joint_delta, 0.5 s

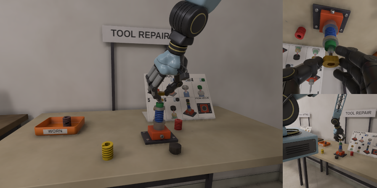R joints 1 49 38 116 -117 26 17, 688 356 1027, 46 24 -86, -41 91 3, 32, tips 0 -27 175, 30 19 176, 0 29 179, -30 20 176. Torso joints 689. Camera 90 371 1124, 98 11 -18, 11 -99 1

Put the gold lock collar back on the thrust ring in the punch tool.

R501525502494470514518485t500508497i500500500m500489497r500500500
